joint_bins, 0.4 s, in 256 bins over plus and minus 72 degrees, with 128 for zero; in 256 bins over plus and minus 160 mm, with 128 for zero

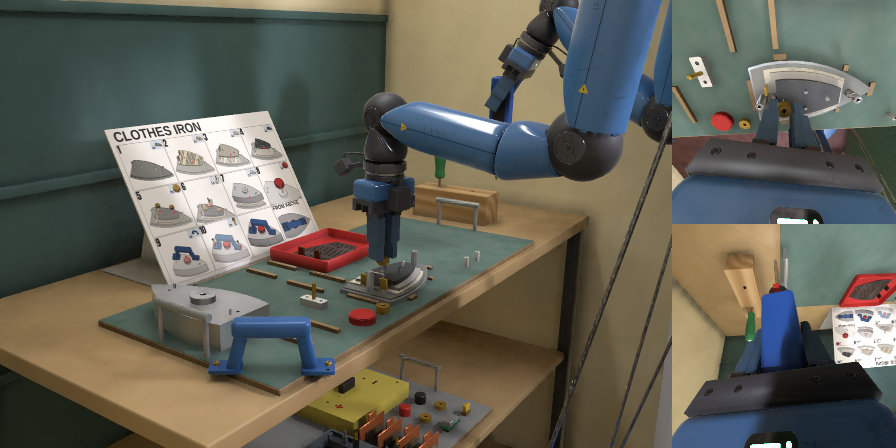R joints 17 -1 135 14 -106 -20, 463 -280 289, 50 8 -86, -17 99 0, 46. L joints -4 1 98 0 -99 169, 442 190 80, 0 0 -100, -26 -97 0, 19. Torso joints 769. Base. Camera -165 1154 427, 57 -78 -26, -81 -59 1

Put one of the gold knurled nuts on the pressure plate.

128 128 128 128 128 128 98 128 128 126 128 130 129 0 128 128 128 128
